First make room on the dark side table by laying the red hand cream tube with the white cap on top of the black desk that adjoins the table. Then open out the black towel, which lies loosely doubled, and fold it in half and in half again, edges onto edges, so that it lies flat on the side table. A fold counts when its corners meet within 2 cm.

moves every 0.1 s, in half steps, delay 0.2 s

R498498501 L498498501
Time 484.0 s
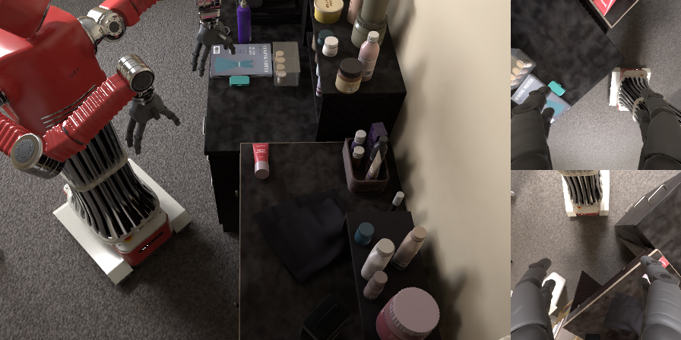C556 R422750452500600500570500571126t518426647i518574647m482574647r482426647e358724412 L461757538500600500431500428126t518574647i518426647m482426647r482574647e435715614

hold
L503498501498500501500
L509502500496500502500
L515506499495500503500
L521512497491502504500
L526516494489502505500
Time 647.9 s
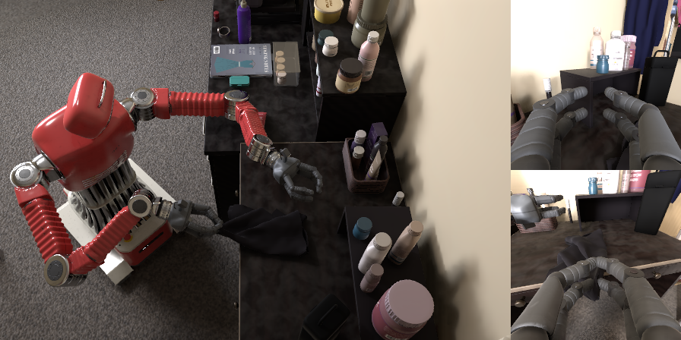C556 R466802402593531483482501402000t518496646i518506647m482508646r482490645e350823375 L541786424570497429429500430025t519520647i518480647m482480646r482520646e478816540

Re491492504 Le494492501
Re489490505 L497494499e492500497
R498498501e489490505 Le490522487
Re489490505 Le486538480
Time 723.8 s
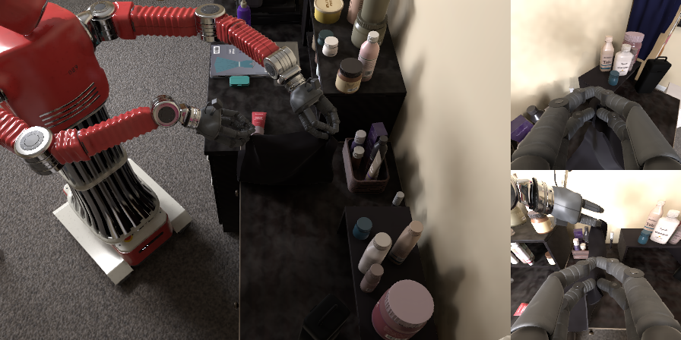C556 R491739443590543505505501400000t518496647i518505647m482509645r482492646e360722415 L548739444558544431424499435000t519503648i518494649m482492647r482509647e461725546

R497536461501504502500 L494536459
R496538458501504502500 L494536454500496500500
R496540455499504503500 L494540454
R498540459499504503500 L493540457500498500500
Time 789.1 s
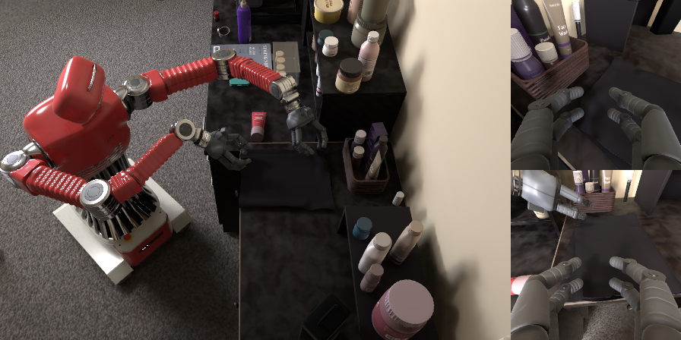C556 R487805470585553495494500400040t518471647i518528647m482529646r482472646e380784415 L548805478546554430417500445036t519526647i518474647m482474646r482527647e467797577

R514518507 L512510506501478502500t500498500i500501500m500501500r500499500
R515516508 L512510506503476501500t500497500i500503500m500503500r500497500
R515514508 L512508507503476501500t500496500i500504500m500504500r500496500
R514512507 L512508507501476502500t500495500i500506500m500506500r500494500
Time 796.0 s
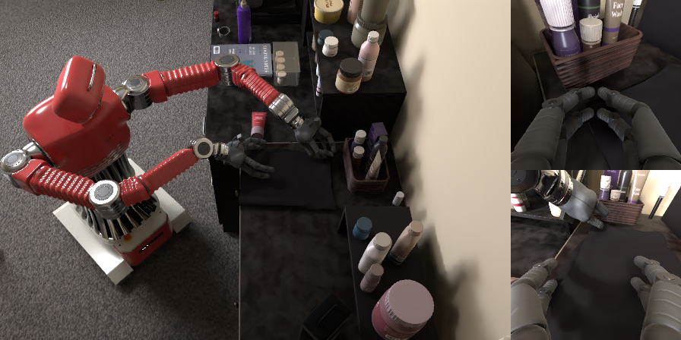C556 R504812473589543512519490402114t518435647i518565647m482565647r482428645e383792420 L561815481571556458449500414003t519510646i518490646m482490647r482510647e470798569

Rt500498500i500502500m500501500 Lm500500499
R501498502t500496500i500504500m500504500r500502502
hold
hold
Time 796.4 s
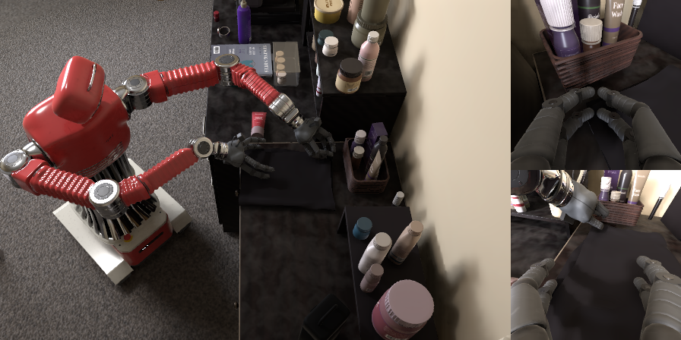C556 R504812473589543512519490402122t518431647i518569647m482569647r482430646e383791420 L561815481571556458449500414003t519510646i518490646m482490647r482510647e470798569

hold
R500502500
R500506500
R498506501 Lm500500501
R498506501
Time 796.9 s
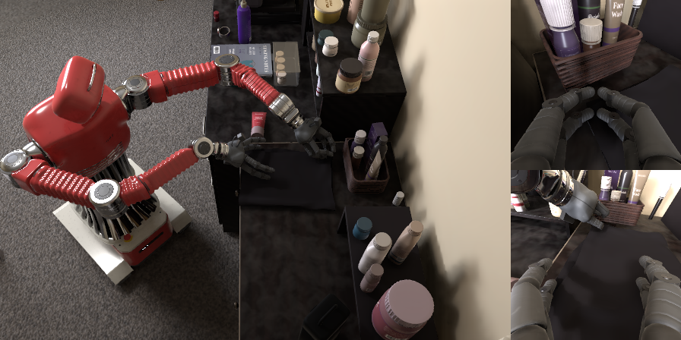C556 R504812473589543512519490402126t518428647i518572647m482572647r482428647e383791420 L561815481571556458449500414003t519510646i518490646m482490646r482510647e470798569

R498506501 Lm500501501r500500501
R500506500 Lr500500501
Lr500499500
Lr500500499
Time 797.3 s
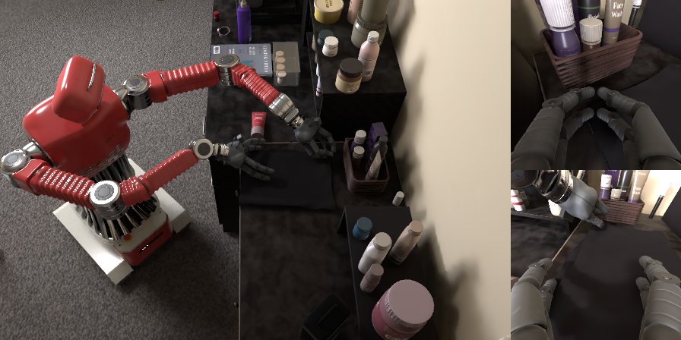C556 R504813473589543513518490402126t518428647i518572647m482572647r482428647e383792420 L561815481571556458449500414003t519510646i518490646m482490647r482510647e470798569

hold
Rr500500499
Lm500500499
L501500502
R500504500 L503500501
L504498503
L504498503
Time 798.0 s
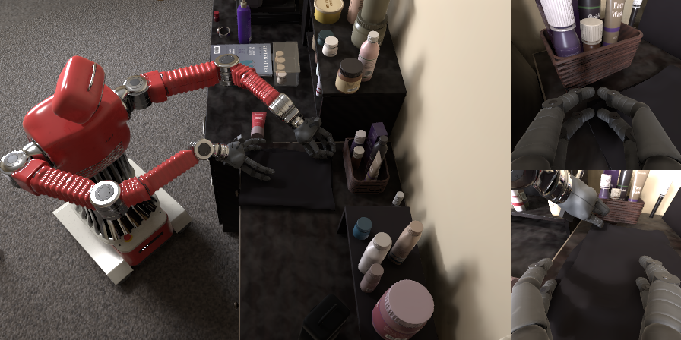C556 R504814473589543513518491402126t518428647i518572647m482572647r482428646e383793420 L561815481571556458449500414003t519510646i518490646m482491646r482510646e470798569

R498504501 L506498504
Rr500501501 L506498504
L506498504m500499501r500499501
L504500505
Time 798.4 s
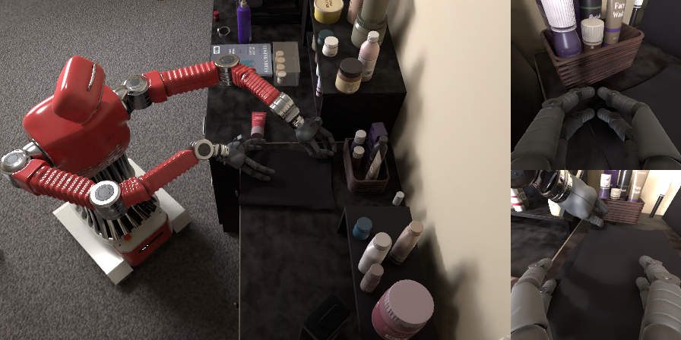C556 R504814473589543513518491402126t518428647i518572647m482572647r482428646e383793420 L562815481571557458449500414003t519510646i518490646m482491646r482510646e470798569

L504500503m500498501
hold
hold
R498492501 L498488501r500498499
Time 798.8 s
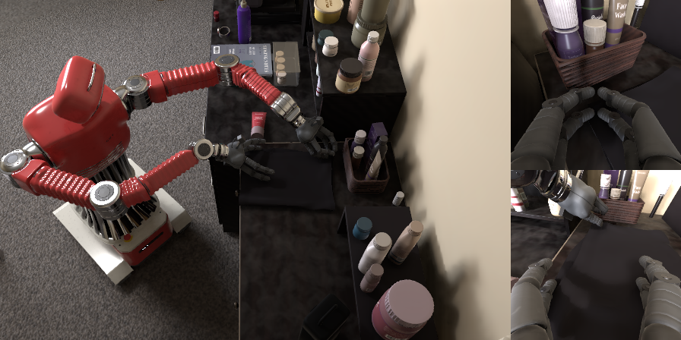C556 R504814473589543513518491402126t518428647i518572647m482572647r482428647e383793420 L562815482571556458449500414003t519510646i518490646m482490646r482511647e470798569

R497480499t500502500i500499500m500499500r500502501 L496474502t500502500i500498500m500497500r500500499
R488474499501500502500t500504500i500496500m500496500r500504500 L484466499t500504500i500496500m500495500r500503499
R477474498504500505500t500505501i500492502m500492502r500508502 L471464498t500502500i500498500m500499500r500502500
R473478495506500508500t500501500i500500499m500500499r500500499 L468466498t500504500i500496500m500497500r500505500
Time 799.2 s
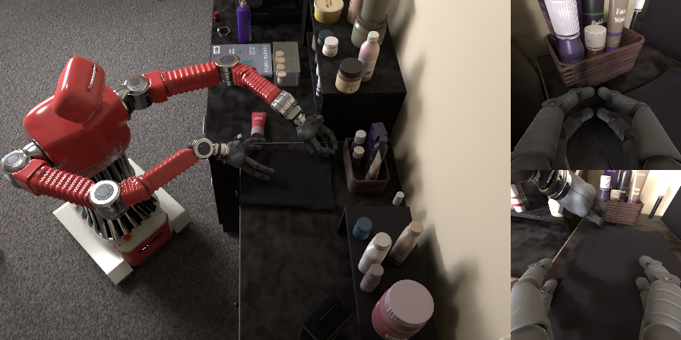C556 R504811473589544513518491402126t518429647i518572647m482572647r482429647e383792420 L562812482571557458449500414005t519511647i518490646m482488647r482510647e470797569

R473480495506500508500t500502499i500499499m500499499r500501499 L467470496t500502500i500498500m500499500r500503500
R473480495508500507500t500503500i500498499m500498499r500502499 L467476496501504502500t500505500i500495500m500496500r500506500
R473480495508500507500t500505500i500495500m500495500r500505500 L470482497502506504500t500501500i500498500m500499500r500502500
R473478490t500507500i500492500m500493500r500508500 L473484499502506504500t500504500i500495500m500496500r500504500
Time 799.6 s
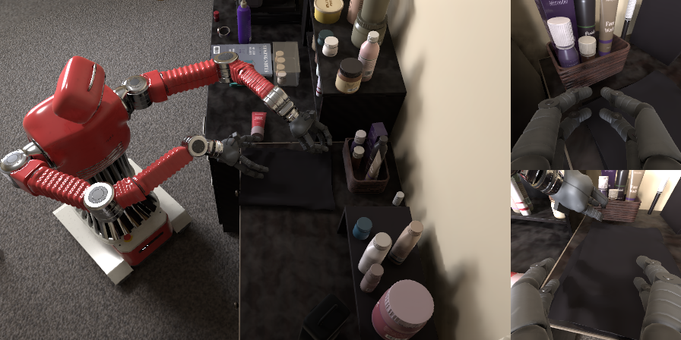C556 R498807472587548515519496402119t518433647i518568647m482568647r482433647e381789416 L555806481571556458449500414012t519515647i518486646m482486647r482514646e469796571

R472480491501500502500t500509500i500491500m500491500r500506500 L475484499502506504500t500501500i500498500m500498500r500502500
R472480491t500509500i500489500m500489500r500507500 L473484499504508503500t500505500i500495500m500495500r500505500
R474480492t500507500i500489500m500489500r500508500 L473484499504508503500t500501500i500499500m500498500r500502500
R474480492t500505500i500489500m500489500r500510500 L476484500501506502500t500504500i500496500m500495500r500504500
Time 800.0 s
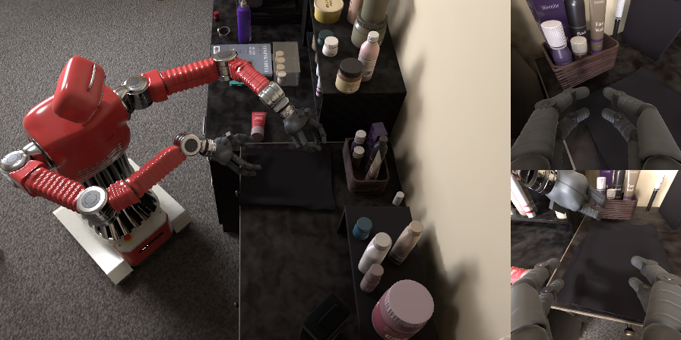C556 R492804470585550516518500402101t518442647i518559647m482559647r482440647e378786411 L549803480567559455445500417020t519518647i518482646m482482647r482518646e469795572

R474482492t500505500i500495500m500496500r500510500 L477486498501506502500t500506500i500493500m500493500r500506500
R484488494t500506500i500496500m500496500r500505500 L484490499501504502500t500510500i500490500m500490500r500510500
R495496498t500503500i500497500 Lt500511500i500488500m500489500r500511500
Rt500504500i500485499m500485499r500513499 Li500492500
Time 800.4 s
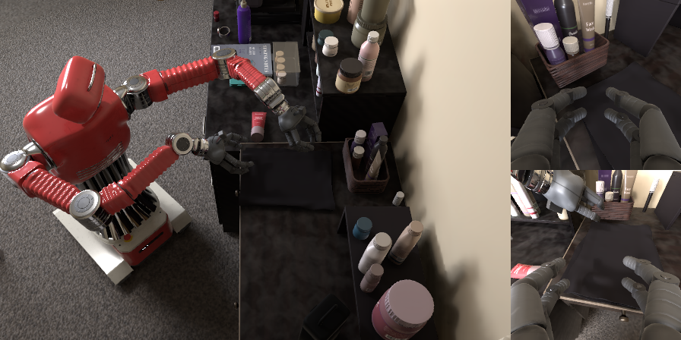C556 R487800468585550516518500402083t518449647i518548647m482549647r482451647e375784406 L544800480564561453441500420030t519523647i518477646m482477647r482523647e468794574

Rt500497500i500499500m500499500r500501500 Lr500505500
Rt500501500m500501500r500501500 L496498502500504500500t500501500i500499500m500499500r500501500
Rt500502500r500495500 L486500504501516502500t500502500i500498500m500498500r500502500
Rr500498500 L476502509501530502500
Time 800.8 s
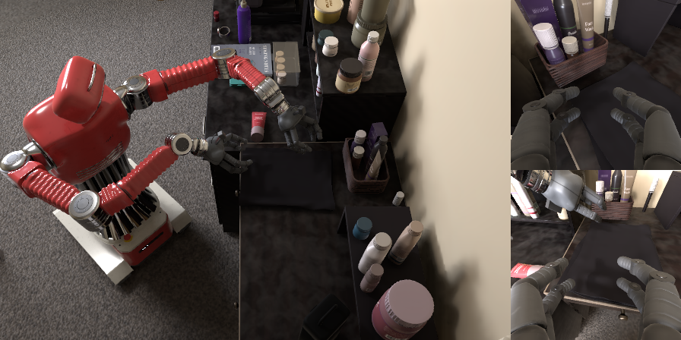C556 R487800467585550516518500402074t518451647i518541647m482542647r482457646e375784406 L544800480564561452440500420049t519533647i518468647m482468647r482532647e468794574

L468502513503536501500t500502500i500498500m500498500r500503500
L468502511503536501500r500502500
L470502507501536502500t500502500i500498500m500498500r500502500
L471504509501538502500
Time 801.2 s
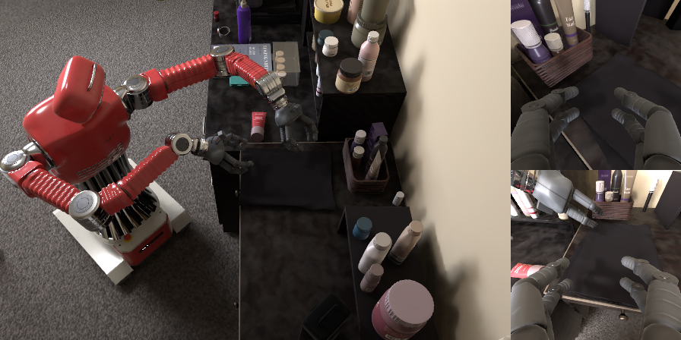C556 R487800468585550516518500402076t518454647i518546647m482546647r482454647e375784406 L538801481551562441424501435052t519534647i518466647m482466647r482534647e466795579

L470504507503538501500t500502500i500497500m500497500r500502500
L470504507503536501500i500498500m500498500
L475508508502534499500t500502500i500498500m500498500r500502500
L481512507502534499500r500502500
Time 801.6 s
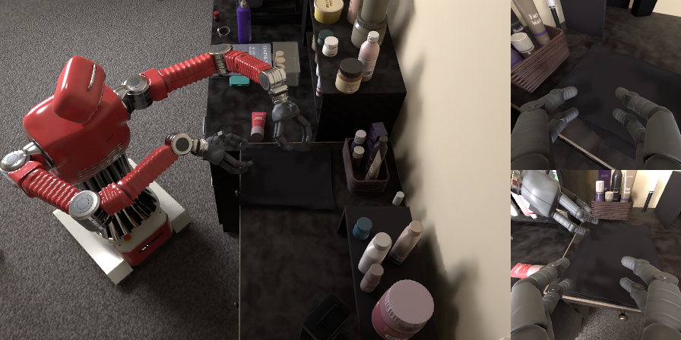C556 R487800467585550516518500402076t518454647i518546647m482546647r482454647e375784406 L531803482532564430409501459056t519536647i518464646m482464647r482536647e464796582

L485514505503532496500i500498500m500498500r500502500
L485514505503532496500t500501500r500502500
L483512506503532496500t500501500i500498500m500498500
L483514506503532496500t500502500r500502500
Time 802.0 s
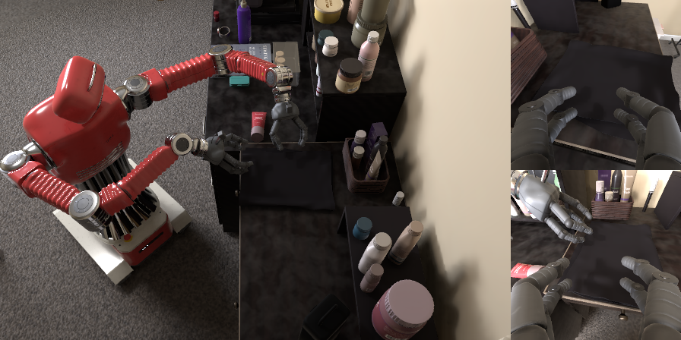C556 R487800467585550516518500402076t518454647i518546647m482546647r482454647e375784406 L527806483515564425402503483059t519538647i518463646m482463647r482538646e464797583

L483514506503532496500i500498500m500498500e506498488
L482512504501532497500
L484512503501532497500t500501500i500498500m500498500r500502500
L486516504503530496500t500501500r500501500
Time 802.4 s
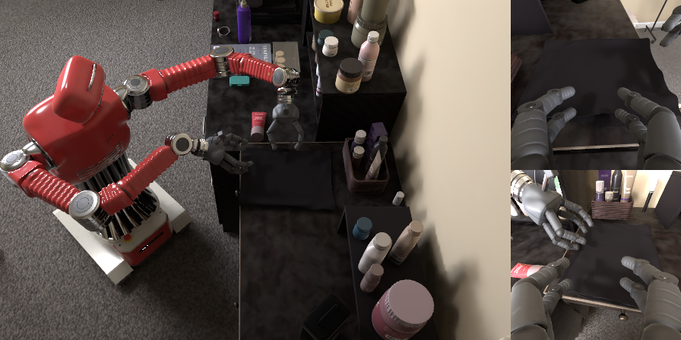C556 R487800468585550516518500402076t518454647i518546647m482546647r482454647e375784406 L523810485498566425400506508062t519539647i518461646m482461647r482539646e465797580

L490508502502518499500
hold
hold
hold
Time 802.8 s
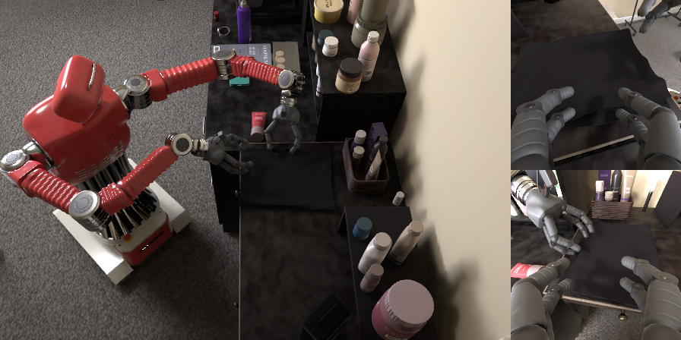C556 R487800467585550516518500402076t518454647i518546647m482546647r482454647e375784406 L520812485486566427403507525064t519540647i518460646m482460647r482540646e467798577

L499506498501504497500
L500514496501508497500
L499512498
L497506499
L498502501
